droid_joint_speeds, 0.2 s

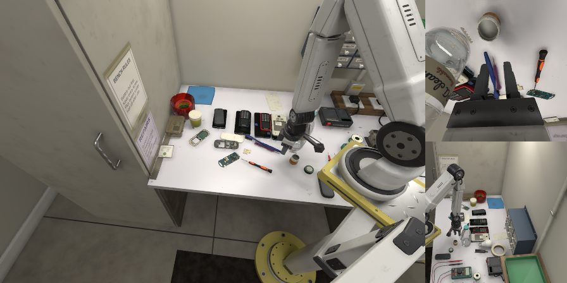R joints 13 47 141 16 -10 -48, 336 -61 62, 1 -5 -100, -33 94 -5, 23. Camera 168 433 679, 48 -38 -79, -62 -78 0

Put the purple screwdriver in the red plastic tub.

[0.08, 0.34, -0.12, -0.26, -0.22, 0.15, 0.80]
